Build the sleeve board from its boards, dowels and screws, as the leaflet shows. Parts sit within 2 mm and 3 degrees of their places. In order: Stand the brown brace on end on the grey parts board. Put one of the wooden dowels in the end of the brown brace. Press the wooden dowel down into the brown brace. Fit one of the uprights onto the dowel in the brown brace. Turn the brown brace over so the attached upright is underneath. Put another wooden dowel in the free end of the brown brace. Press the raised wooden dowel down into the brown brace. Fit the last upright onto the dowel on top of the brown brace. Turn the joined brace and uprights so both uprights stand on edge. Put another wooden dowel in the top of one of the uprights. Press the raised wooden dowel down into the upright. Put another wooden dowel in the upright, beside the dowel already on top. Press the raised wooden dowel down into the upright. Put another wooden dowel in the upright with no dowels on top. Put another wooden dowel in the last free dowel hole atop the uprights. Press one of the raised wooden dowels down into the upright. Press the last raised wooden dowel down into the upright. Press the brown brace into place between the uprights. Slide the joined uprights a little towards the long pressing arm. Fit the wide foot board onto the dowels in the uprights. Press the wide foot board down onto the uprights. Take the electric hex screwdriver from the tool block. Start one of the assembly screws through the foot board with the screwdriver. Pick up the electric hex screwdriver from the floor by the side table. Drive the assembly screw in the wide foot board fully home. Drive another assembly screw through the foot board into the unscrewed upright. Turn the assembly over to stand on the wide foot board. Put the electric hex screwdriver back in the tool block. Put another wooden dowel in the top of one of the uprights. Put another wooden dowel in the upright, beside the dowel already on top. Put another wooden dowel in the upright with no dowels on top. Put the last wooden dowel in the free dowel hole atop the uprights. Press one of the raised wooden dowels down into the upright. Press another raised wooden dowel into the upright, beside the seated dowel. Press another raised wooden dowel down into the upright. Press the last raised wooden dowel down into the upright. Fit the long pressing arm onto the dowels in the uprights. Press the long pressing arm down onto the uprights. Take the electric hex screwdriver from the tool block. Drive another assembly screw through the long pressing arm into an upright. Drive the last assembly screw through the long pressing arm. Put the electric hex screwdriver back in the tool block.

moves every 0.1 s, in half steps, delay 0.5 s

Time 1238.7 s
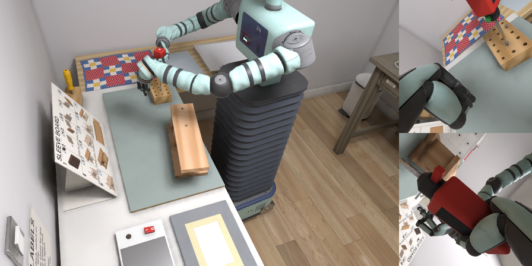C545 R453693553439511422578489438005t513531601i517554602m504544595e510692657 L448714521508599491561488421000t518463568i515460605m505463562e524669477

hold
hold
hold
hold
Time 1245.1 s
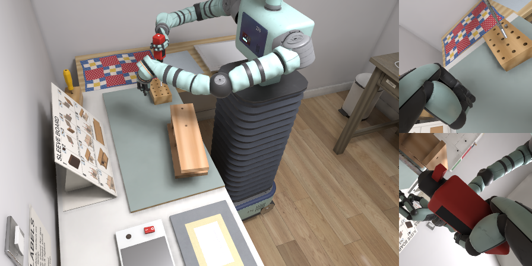C545 R453676554439510422578490438005t514532601i517554602m504544595e505682660 L448714521508599491561488421000t518463568i515460605m505463562e525669477

R504482495e493500495 L516484484503490505500
R505476493502498499500 L521480476503486505500
R507472491 L525474471503484505500
R506468490500498500500 L527470470504482507500
R507464489500496500500 L531472470504480507500
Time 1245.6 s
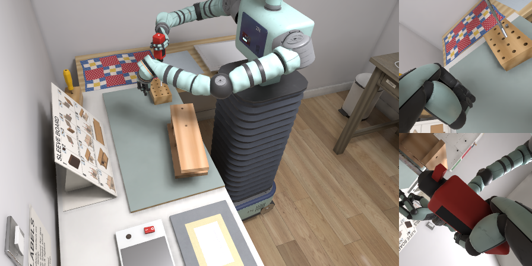C545 R453675553439510422578490438005t514532601i517554602m504544595e504681660 L448713520508599492563488423000t518463568i515460605m505463562e526669474

R509462488500496500500 L532472472504480507500
R509460488500496500500 L532472472506480506500
R511462484501496502500 L530476473506480506500
R513466479500494500500t502524488 L530484476504480507500
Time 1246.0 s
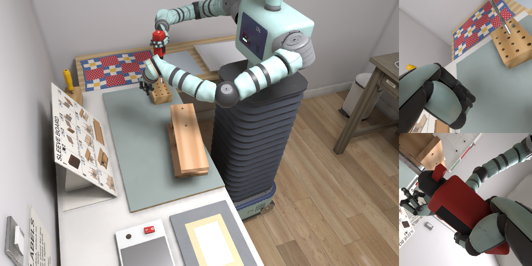C545 R454669551440510421579489439005t514532601i517554602m504544595e502679660 L453707514503600495574494433000t518463568i515460605m505463562e531671463

R514472473500494500500 L527490479504480507500
R520476470500492500500 L528496481504480507500
R523484468502492499500 L528498481504478507500
R523490468502492499500 L527500482504478507500
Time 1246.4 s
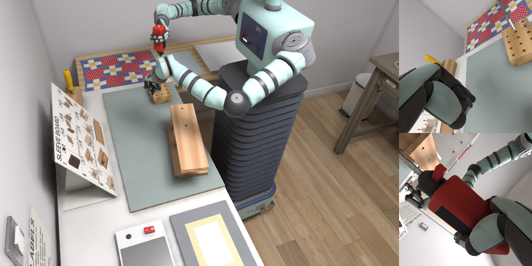C545 R455662549442510419581490442005t514532601i517554602m504544595e498674659 L459702508499600498583500444000t518463568i515460605m505463562e539671452

R523492468500490500500 L527502482504480507500
R522494466500490500500 L528500484504480507500
R522494466500490500500 L526500485504480507500
R523494468500490500500 L526500485504480507500
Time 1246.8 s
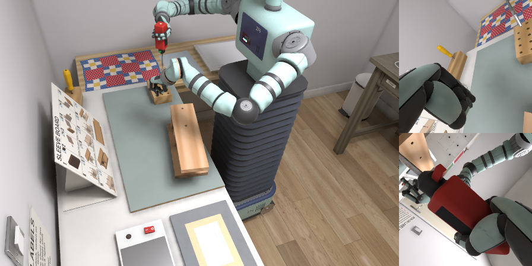C545 R459658541448510415584490447005t514532601i517554602m504544595e492672655 L465702504492600501592508460000t518463568i515460605m505463562e546674446

R523494468502492499500 L528500484504478507500
R522494466502492499500 L528500484504478507500
R522494466501490502500 L528502484504480507500
R522494466501490502500 L527502482504480507500
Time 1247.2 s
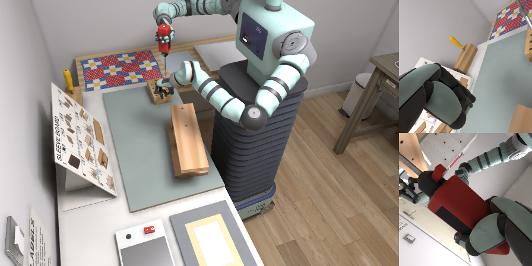C545 R463657534453510412587489452005t514532601i517554602m504544595e488673650 L469702501487599502596513474000t518463568i515460605m505463562e553678443

R522492466502492499500 L527500482504478507500
R521492469502492499500 L526500485504478507500
R520494467500490500500 L526500485504480507500
R519494466500490500500 L528500484504480507500
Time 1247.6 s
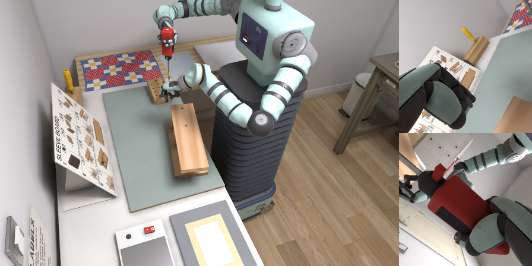C545 R468657526460510409591490459005t514532601i517554602m504544595e484673644 L475703496480598503598520492000t518463568i515460605m505463562e559682441

R520494467502492499500 L528500484502478508500
R523494468502492499500 L526500485502478508500
R523494468500492500500 L524500486504480507500
R520494467500490500500 L526502485504480507500
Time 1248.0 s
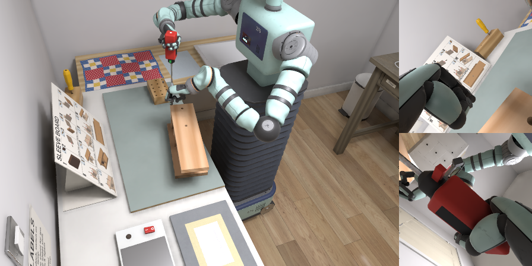C545 R472656519466510407593490465005t514532601i517554602m504544595e480673636 L479703493475597503597524507000t518463568i515460605m505463562e566687441

R520494467502490499500 L529512486503480505500
R520496467502492499500 L530522487503482505500e535518508
R520498470500492500500 L527528491500490504500
R520502470500490500500 L523530496499496503500
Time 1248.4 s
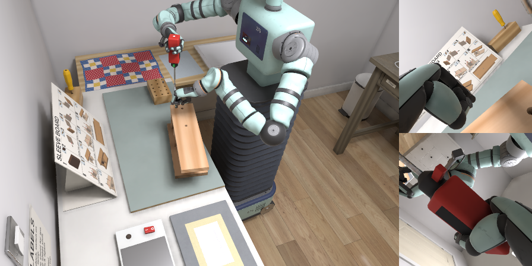C545 R477656511472510404595490471005t514532601i517554602m504544595e477673629 L484703489469595502593529523000t518463568i515460605m505463562e572692442

R518504471501492502500 L517528497500498500500
R516506472501492502500 L511522498
R516508479502494499500 L507514500
R514508485502496499500 L505508501
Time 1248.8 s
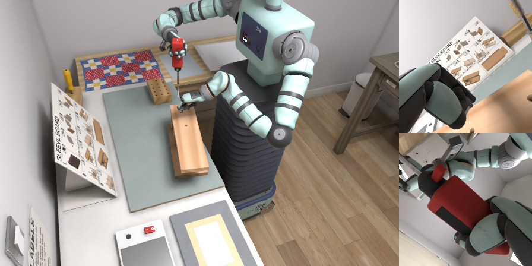C545 R481656503479510403597489478005t514532601i517554602m504544595e475673620 L490708486465594499588533535000t518463568i515460605m505463562e580696444

R512506488500496500500
R511504491500496500500 L503498501
R507502496
R505498497
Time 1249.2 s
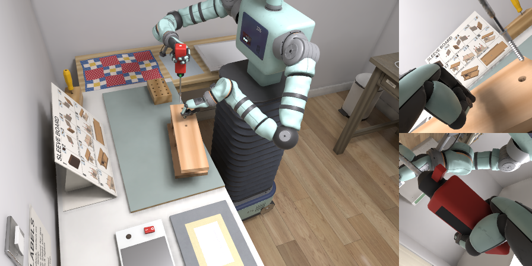C545 R485658496485510402598490484005t514532601i517554602m504544595e474675613 L492714485465594499588533536000t518463568i515460605m505463562e584698444

hold
hold
hold
hold
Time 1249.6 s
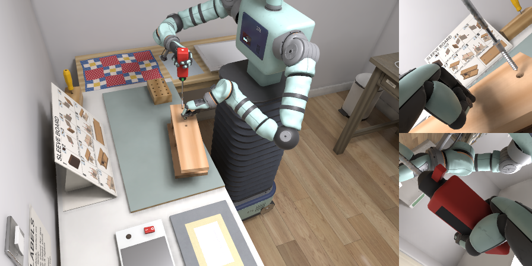C545 R486660494488510401599490487005t514532601i517554602m504544595e474676611 L492714485466594499588532536000t518463568i515460605m505463562e584698444

R502496503t501524488m500498499
R500498504 L500498504
hold
R502496503
hold
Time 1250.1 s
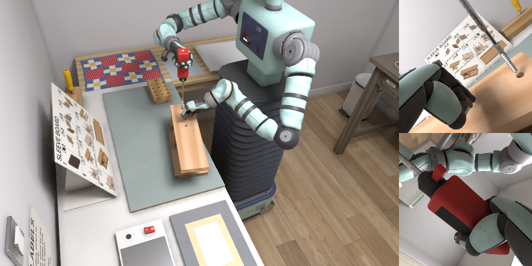C545 R486660494487510401599490486005t514532601i517554602m504544595e474676610 L492714485466594499588532536000t518463568i515460605m505463562e584698444

hold
hold
L501504502
L501514502
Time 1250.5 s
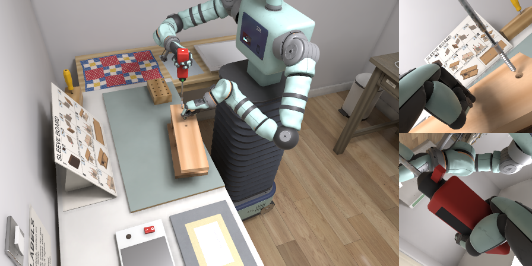C545 R486660495487510401599490486005t513532601i517554602m504544596e474677611 L492714486466594499588532536000t518463568i515460605m505463562e584698444

L503518501
L503518501
L503522501
L500524500i500501500
L496524498i500502499
L496526498
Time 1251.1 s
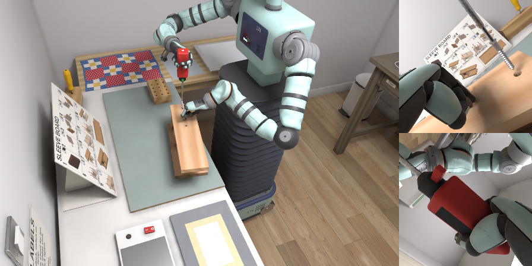C545 R486660495487510401599490486005t513532601i517554602m504544596e474676611 L492716486465594499587533536000t518463568i515460605m505463562e585699445

Li500504499
hold
L495524496i501506498
Li500505498
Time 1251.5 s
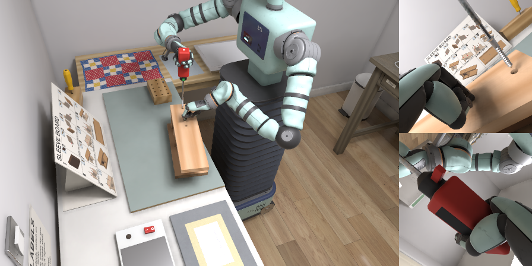C545 R487660495487510401599490486005t513532601i517554602m504544596e475677611 L493716486464593499587534536000t518463568i514457605m505463562e585699445

Li501506498
L498522497
Li500504499
L498520497i501506498
